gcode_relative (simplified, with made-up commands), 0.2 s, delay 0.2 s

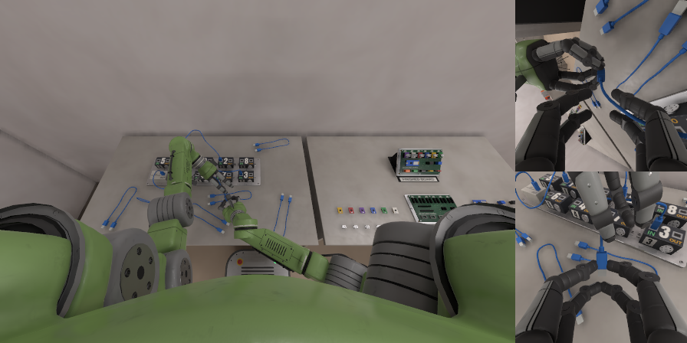R 363 134 82, 59 38 -71, 51 -86 -3, 8, tips 19 -10 145, 18 14 145, -18 4 146, -18 -5 145. L 427 141 129, -39 -65 -66, 61 35 -71, 27, tips 18 22 146, 18 -21 146, -18 -22 147, -18 21 147. Base. Head 0 60. Camera 99 1 848, 49 0 -87, 0 -100 0

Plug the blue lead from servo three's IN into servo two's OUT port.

T1 G91 G1 X0.0 Y0.0 Z0.0 A0.4 B-0.5 C-0.1 S0.0
T2 G91 G1 X0.2 Y-0.9 Z0.1 A0.0 B0.0 C0.0 S26.5
